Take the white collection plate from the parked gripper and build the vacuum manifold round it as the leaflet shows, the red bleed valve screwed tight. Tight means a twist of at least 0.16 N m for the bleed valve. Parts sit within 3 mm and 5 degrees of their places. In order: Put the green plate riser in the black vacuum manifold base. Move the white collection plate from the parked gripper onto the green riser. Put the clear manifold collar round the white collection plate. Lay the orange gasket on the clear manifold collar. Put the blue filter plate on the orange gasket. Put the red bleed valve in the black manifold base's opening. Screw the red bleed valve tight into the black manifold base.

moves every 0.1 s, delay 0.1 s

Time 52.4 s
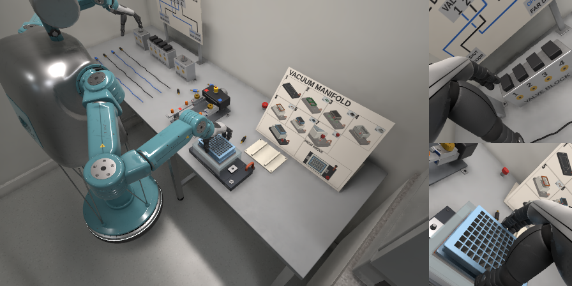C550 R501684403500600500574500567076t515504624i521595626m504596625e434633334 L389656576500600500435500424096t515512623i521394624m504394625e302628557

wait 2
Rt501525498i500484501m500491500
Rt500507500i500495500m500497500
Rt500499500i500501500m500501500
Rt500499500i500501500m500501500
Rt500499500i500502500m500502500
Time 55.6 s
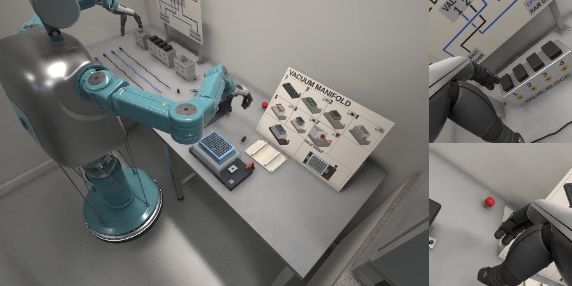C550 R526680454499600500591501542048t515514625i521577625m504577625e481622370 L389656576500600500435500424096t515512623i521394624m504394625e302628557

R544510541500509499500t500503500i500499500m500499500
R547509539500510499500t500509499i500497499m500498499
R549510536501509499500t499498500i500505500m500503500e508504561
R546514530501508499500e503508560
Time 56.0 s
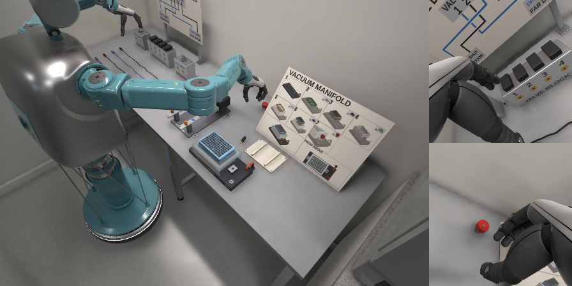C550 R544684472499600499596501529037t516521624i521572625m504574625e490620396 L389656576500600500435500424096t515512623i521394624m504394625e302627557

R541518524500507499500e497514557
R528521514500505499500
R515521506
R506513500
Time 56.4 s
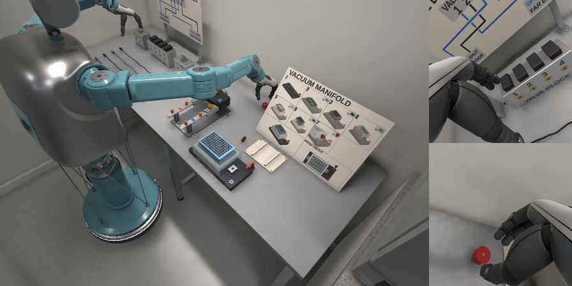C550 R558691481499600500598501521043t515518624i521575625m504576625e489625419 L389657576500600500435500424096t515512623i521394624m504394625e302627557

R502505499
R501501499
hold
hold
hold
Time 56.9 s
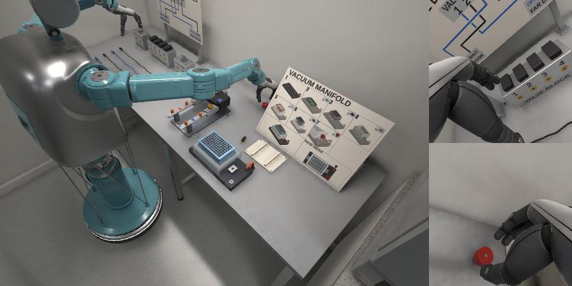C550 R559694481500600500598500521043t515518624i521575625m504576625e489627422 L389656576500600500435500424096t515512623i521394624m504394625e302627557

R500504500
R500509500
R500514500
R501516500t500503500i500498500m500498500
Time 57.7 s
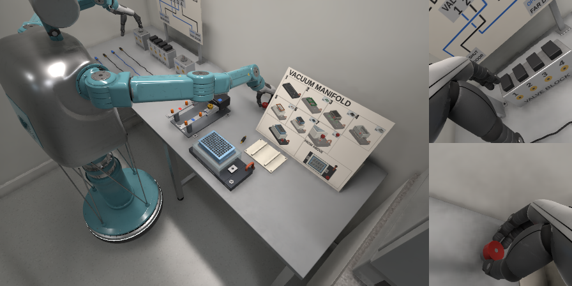C550 R559701481500600500598500521026t515526624i521568625m504568625e488632424 L389656576500600500435500424096t515512623i521394624m504394625e302627557

Rt501503499i500499499m500501500
Rt501510497i500495498m500501499
Rt502516494i499492496m501500498
hold
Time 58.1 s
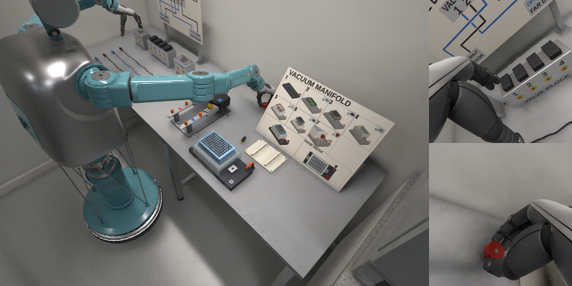C550 R559701481500600500598500521023t515528624i521567625m504566625e488632424 L389656576500600500435500424096t515512623i521394624m504394625e302627557

Rt502516496i499487497m500494499
R500494500m500494498
R500483500
R499467501500497500500m500495498
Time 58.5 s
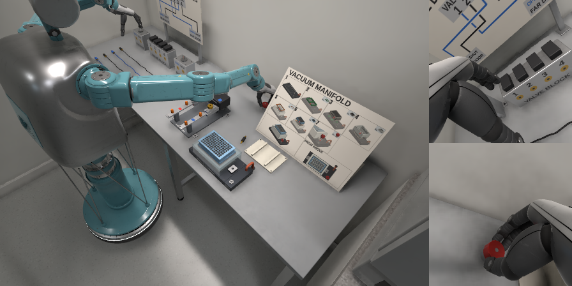C550 R559700481500600500598500521022t515529624i521567626m504565625e488632423 L389656576500600500435500424096t515512623i521394624m504394625e302627557

R496452501500492500500e505473482
R491451501500483500500
R486462501500474500500
R484476501500468500500
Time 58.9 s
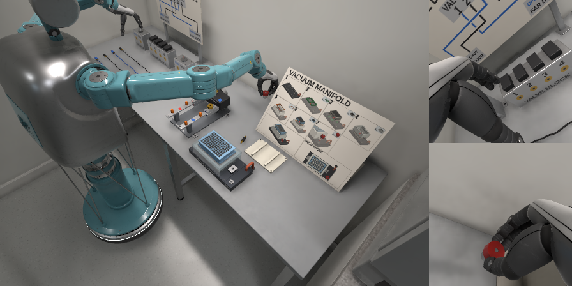C550 R556682481500600500593500538022t515528624i521566626m504565625e490622416 L389656576500600500435500424096t515512623i521394624m504394625e302627557

R483487501500465501500
R481494500500464501500
R480496499501463500500
R480496498501463500500
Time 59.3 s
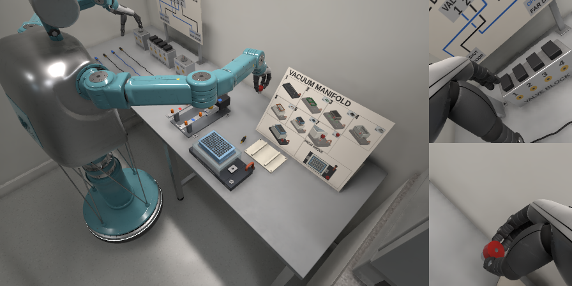C550 R549676481500600500563500578022t515528624i521566626m504565625e491621406 L389656576500600500435500424096t515512623i521394624m504394625e302627557

R480496496500464501500e500503497
R479496495500464501500
R479495494500464501500
R478496492500464501500
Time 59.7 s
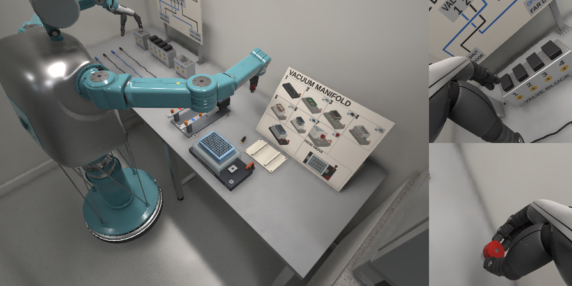C550 R540674480501600500515500599022t515528624i521566626m504564625e491623403 L389656576500600500435500424096t515512623i521394624m504394625e302627557

R478497491500464501500
R479497490500464501500
R479496489499464500500t502517495m501497499
R480496487499464500500
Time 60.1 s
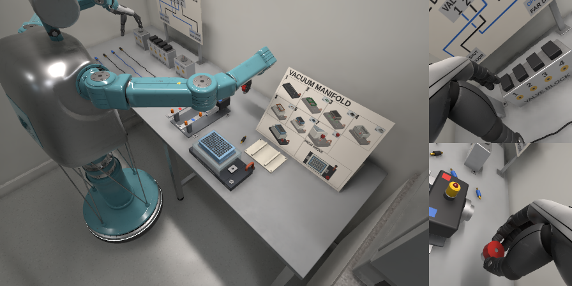C550 R531672475500600501464499593022t515528624i521566626m504565625e491625407 L389656576500600500435500424096t515512623i521394624m504394625e302627557

R481496486499464501500e499495520
R482496485499464501500
R483496484499464501500
R484497483499464501500
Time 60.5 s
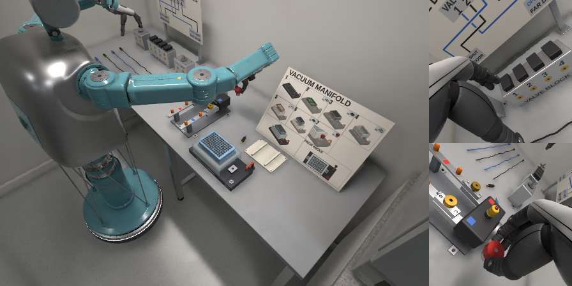C550 R524670469501600501422500562022t515528624i521567626m504565625e490623413 L389656576500600500435500424096t515512623i521394624m504394625e302627557

R486496483499463501500
R487496483499463500500
R488496483499464500500e499490506
R490497482499465500500e500481502
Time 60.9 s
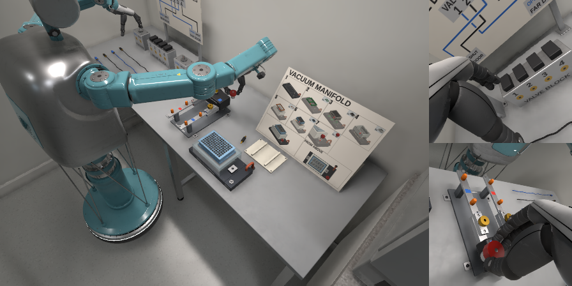C550 R518669462500600501401500514022t515528624i521567626m505565625e490623418 L389656576500600500435500424096t515512623i521394624m504394625e302627557

R491498483499466500500e500478500
R492502486499472501500e499485497
R495507490499480501500e499495497
R498508493500489500500e501500497
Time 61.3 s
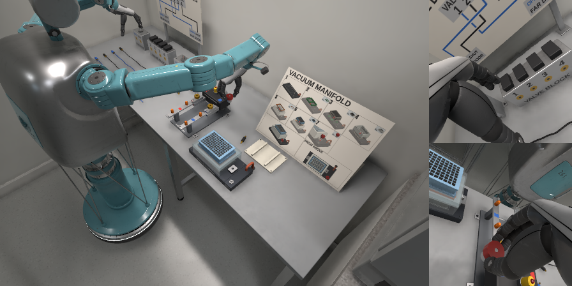C550 R515669456500600500405500470022t515528624i521567626m505565625e489615418 L389656576500600500435500424096t515512623i521394624m504394625e302627557

R499505497500496500500
hold
hold
hold
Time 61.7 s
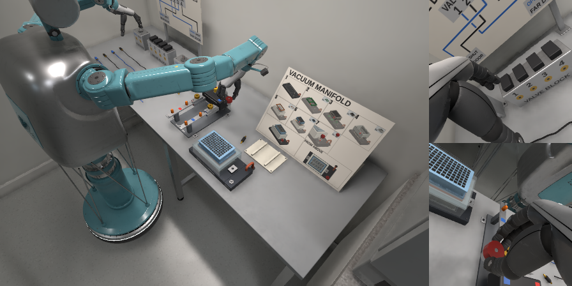C550 R514670454500600500407500464022t515528624i521567626m505565625e490615417 L389656576500600500435500424096t515512623i521394624m504394625e302627557

B500500499
B498497491
B495492477
B492487460
B490484447
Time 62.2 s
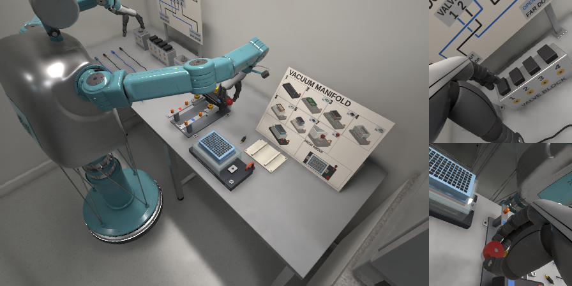C550 R515670448500600500406500467022t515528624i521567626m505565625e490615411 L394657574500600500432500426096t515512623i521394624m504394625e306627557

B488481438
B487480434
B487480434
B488482440
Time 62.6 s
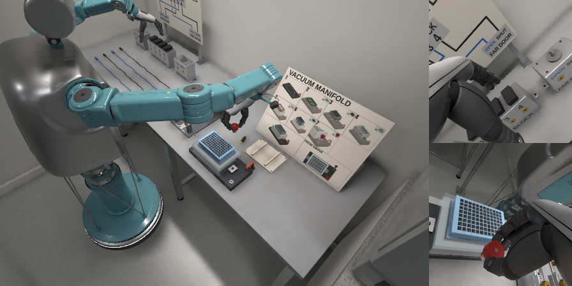C550 R519670409500600500401500485022t515528624i521567626m505565625e486615378 L422656555500600500420500440096t515512623i521394624m504394625e333627555

B490485450
B493489463
B497494479
hold
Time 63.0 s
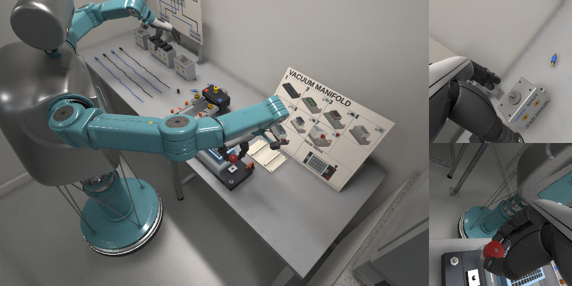C550 R516670375500600500400500500022t515528624i521567626m505565625e479615350 L443656535500600500412500453096t515512623i521394624m504394625e355627549

hold
hold
hold
hold
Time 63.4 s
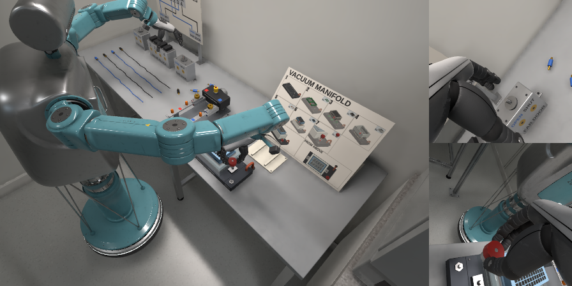C550 R515670374500600500400500501022t515528624i521567626m505565625e478615349 L444656534500600500411500454096t515512623i521394624m504394625e356627549

hold
hold
R500509500
R500520500
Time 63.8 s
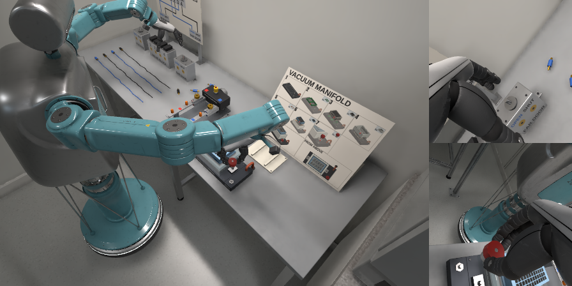C550 R515671374500600500400500502022t515528624i521567626m505565625e478615349 L444656534500600500411500454096t515512623i521394624m504394625e356627549

R500534500
R500543500
R500539499
R500527499
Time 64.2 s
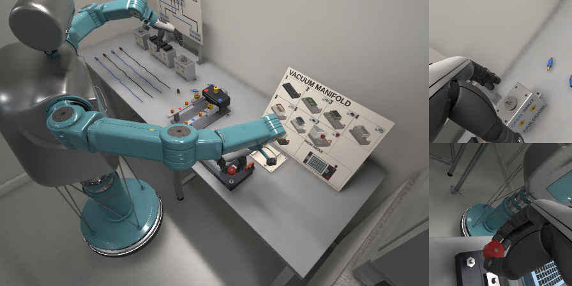C550 R515686374499600500400499502022t515528624i521567626m505565625e479622350 L444656534500600500411500454096t515512623i521394624m504394625e356627549

R500513500
hold
hold
hold
R501501500497500500500
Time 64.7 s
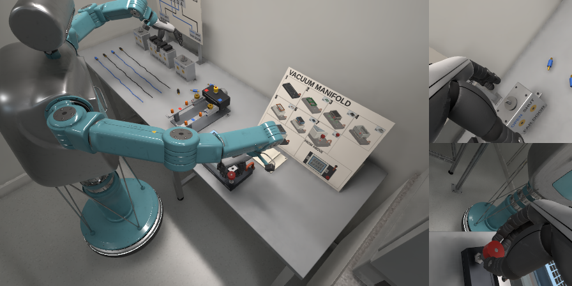C550 R515691374500600500400500501022t515528624i521567626m505565625e479626351 L444656534500600500411500454096t515512623i521394624m504394625e356627549

R501501501494500500500t503516495i500487496m499497500
R501501501495500500500
hold
hold
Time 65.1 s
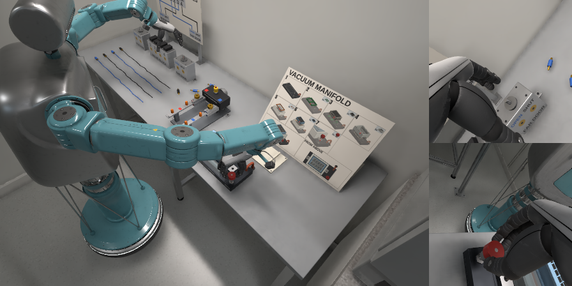C550 R516691374500600494400500501022t515529624i521567626m504565625e479626353 L444656534500600500411500454096t515512623i521394624m504394625e356627549

hold
hold
R500500500501500501500
R500502499504500502500
R500504499505500502500
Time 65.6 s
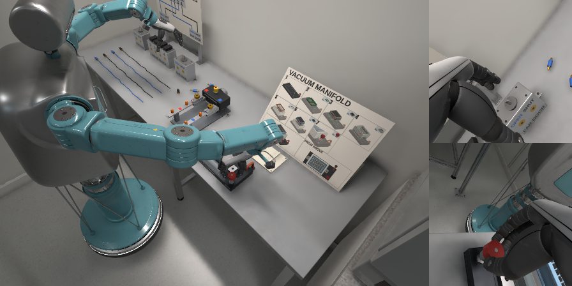C550 R516691373499600495400500502022t515529624i521567626m503565626e479626354 L444656534500600500411500454096t515512623i521394624m504394625e356627549

R500504499
R500504500
R500504500
R500503500
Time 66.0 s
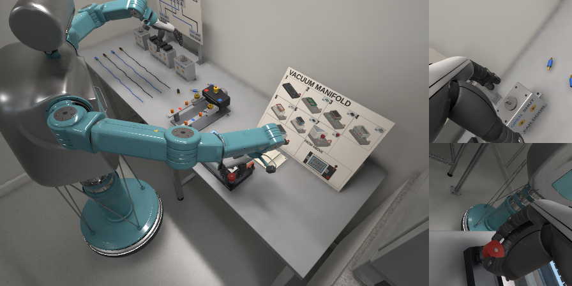C550 R516693373498600499400498502022t516529624i521567626m503565626e479628354 L444656534500600500411500454096t515512623i521394624m504394625e356627549

hold
hold
R500502500500515501500t502518495i499486496m501497499
R500502499500531500500i499486495
R500502499500546500500
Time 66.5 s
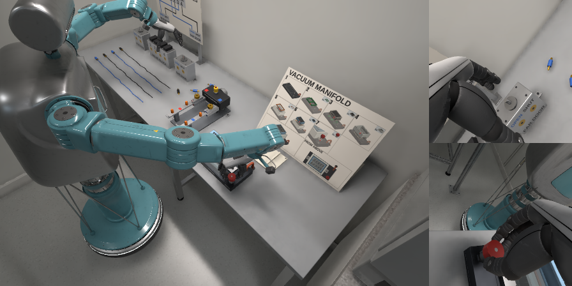C550 R516693373497600499400497509022t515529624i522566625m503564625e479628353 L444656534500600500411500454096t515512623i521394624m504394625e356627549

R499502498500556500500m500497498e485495449
R499502498500561500500
R499502498500562500500
R498502498501562500500
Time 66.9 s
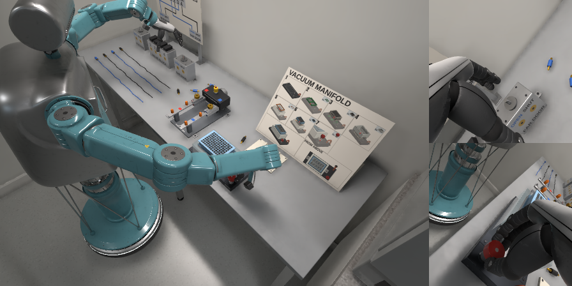C550 R515693373498600500433498574022t514529624i522566625m504564625e473627334 L444656534500600500411500454096t515512623i521394624m504394625e356627549

R498502499501560500500
R498501499502553500500
R498502499501546500500t505518495i499486496
R498502499501542500500
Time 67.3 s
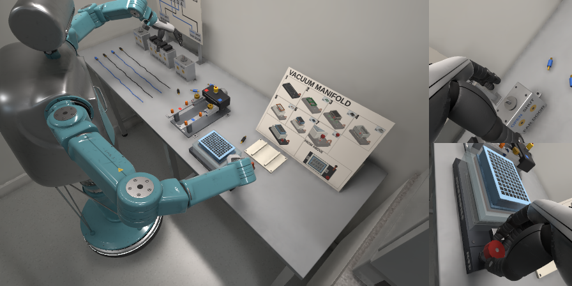C550 R515693373499600502510498599022t513529624i522566625m503565625e458625313 L444656534500600500411500454096t515512623i521394624m504394625e356627549

R497502500501538500500
R497502500501534500500
R497502501501533500500
R497502501501533500500
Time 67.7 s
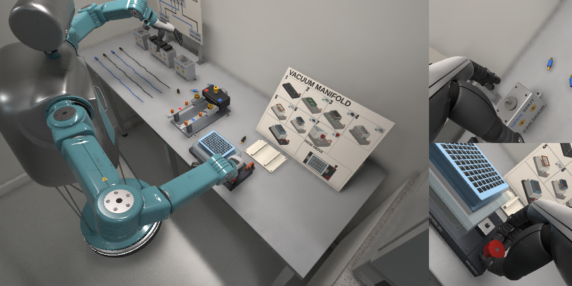C550 R515693373501600502561498579021t514530624i522567625m503565625e450624306 L444656534500600500411500454096t515512623i521394624m504394625e356627549

R497502501500534500500
R497502501500535501500t506517495i499484495m501495499
R498502502500537500500e512499508
R498502502500544500500
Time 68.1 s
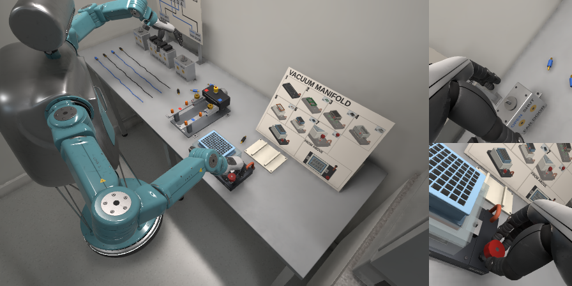C550 R515693373502600502591498541021t513530624i522567625m503566625e450625306 L444656534500600500411500454096t515512623i521394624m504394625e356627549

R498502502500552500500
R498502503500558500500e538500538
R499502503500560500500
R499502503500561500500e538502552
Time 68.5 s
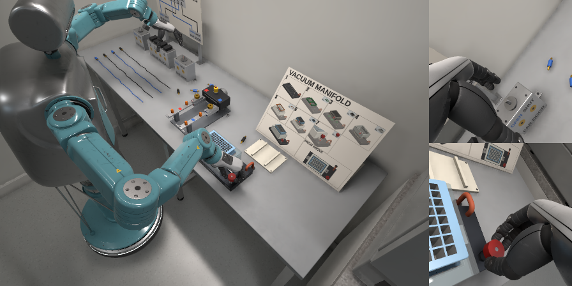C550 R515693373503600501596498471021t514530624i522567625m504565625e461624316 L444656534500600500411500454096t515512623i521394624m504394625e356627549

R500502503499561500500t506515496i498486496
R500502503499554500500t502507498i499493498m500498499
R500501503499545500500t499500500i501500500m500501500e516506535
R500501502500529500500t499499500i500501500
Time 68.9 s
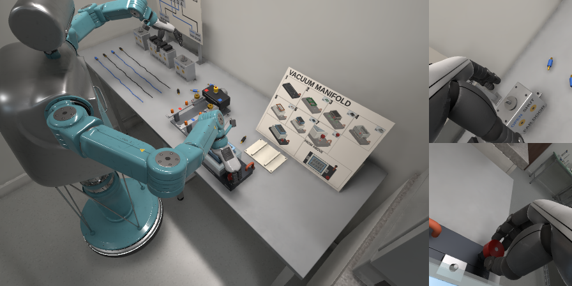C550 R515693374503600498542497409022t515529624i522567625m504565625e473626334 L444656534500600500411500454096t515512623i521394624m504394625e356627549

R500500502t500498500i500501500m500502500
R499499501t501497500i500501500m500502500
R500498501t501496500i500503500m500504500
R500497500500490500500t501493500i499506500m500507500
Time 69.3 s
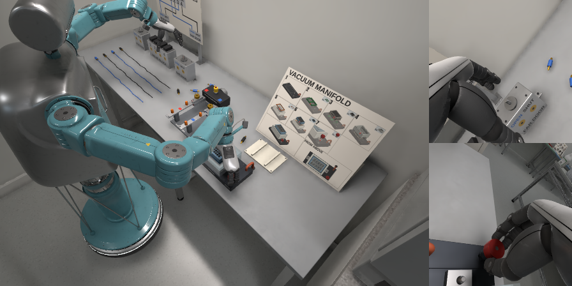C550 R515693374502600498518497402027t514527624i523570626m504568626e476627340 L444656534500600500411500454096t515512623i521394624m504394625e356627549

R500496499500475501500i498506499m500505499
R499497498500459501500i499503500m500503500
R499499498500447500500t500498500i499499500e479492460
R499500499501441500500
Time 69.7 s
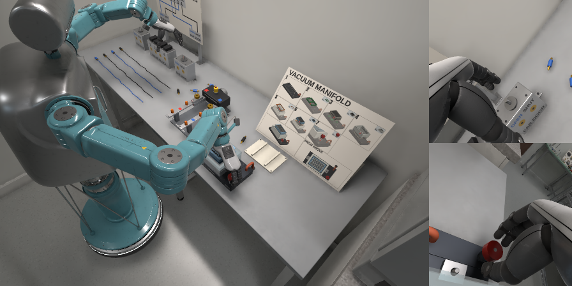C550 R515692374502600498549498413039t515521624i521576625m504574625e473625333 L444656534500600500411500454096t515512623i521394624m504394625e356627549

R499500499501440501500
R500500499500440501500
R500500499500441501500
R501500499501447500500
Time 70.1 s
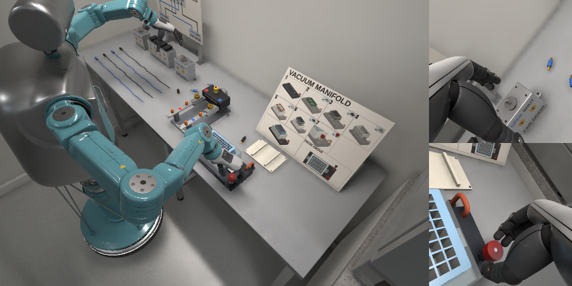C550 R515692374501600500598499481039t515520624i521574625m504574625e460624314 L444656534500600500411500454096t515512623i521394624m504394625e356627548

R501499499501455500500
R501499499501460501500
R501500499500463501500
R502500499500465500500
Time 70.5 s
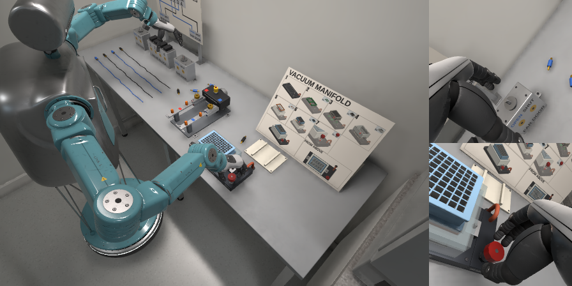C550 R514692374500600500588501548039t515520624i521574625m504574625e450624306 L444656534500600500411500454096t515512623i521394624m504394625e356627548

R502500499500465500500
R501500499500465500500
R501500499500463500500
R501500500500460500500
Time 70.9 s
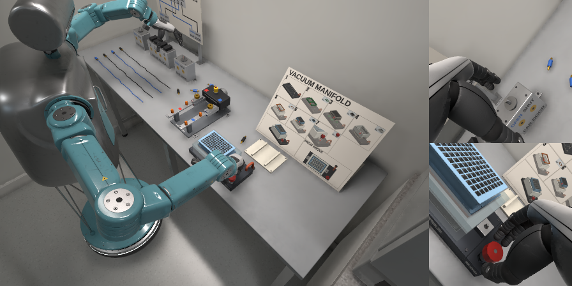C550 R515692373500600499553501585039t515520624i521574625m504574625e452624307 L444656534500600500411500454096t515512623i521394624m504394625e356627548

R502499500501458500500
R501500500501452500500
R501501500500444500500e534503540
R501500500500439500500
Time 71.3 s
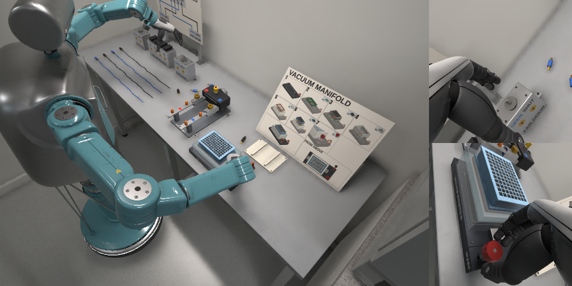C550 R515692373500600500494500600039t515520624i521574625m504574625e461626316 L444656534500600500411500454096t515512623i521394624m504394625e356627548

R501499501500439500500
R500502501499439500500e529503558
R500502501499440500500t500502500i500498500m500498500
R499502502498447500500t500507500i500492500m500495500
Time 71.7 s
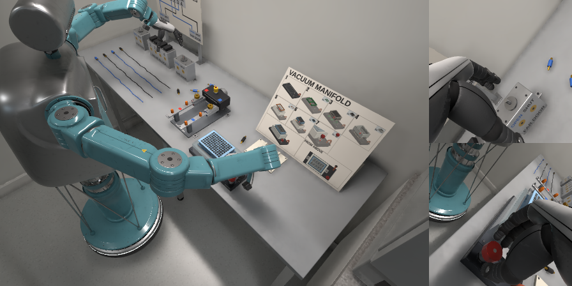C550 R516692373500600502420499559037t515520624i521574625m504571625e475628337 L444656534500600500411500454096t515512623i521394624m504394625e356627549

R498503501498458500500t500511500i500488500m500489500e508498530
R499503500498475499500t500511500i500488500m500488500
R500502500t500502500i500497500m500495500
R500502501499498499500t500503499i500496498m500500499
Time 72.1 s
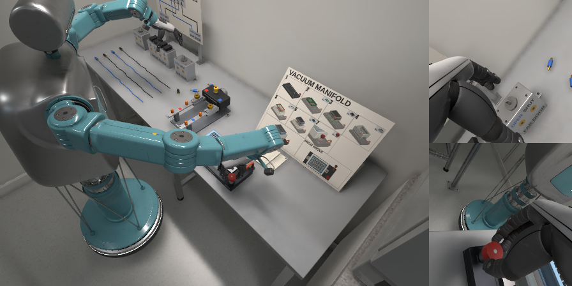C550 R515693373499600501400499503023t515526625i521566626m504563626e479627351 L444656534500600500411500454096t515512623i521394624m504394625e356627549

R500502500t500511497i500492497m501498498
Rt501519495i499487496m501496498
Rt501521494i499485496m501494498
hold
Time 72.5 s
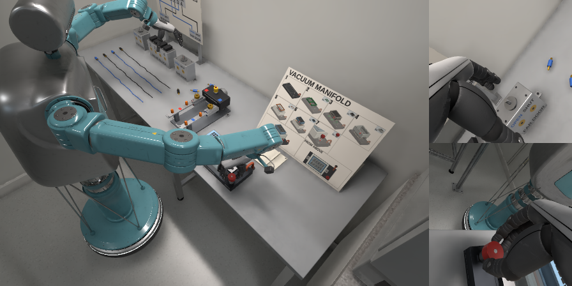C550 R515693373500600500400500502022t515527624i521565625m504563625e479627351 L444656534500600500411500454096t515512623i521394624m504394625e356627549

R500501500500507500500
R500501500500521500500
R500501500500536500500t502520494
R500501499500549500500
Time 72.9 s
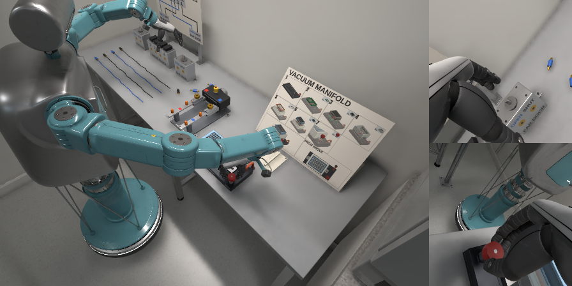C550 R515693373500600500402500521022t514527624i521565626m505562625e478628349 L444656534500600500411500454096t515512623i521394624m504394625e356627549

R500501499500558500500e480495450
R500501499500561500500
R499501499501562500500
R499501498501562500500t505520494m500494498
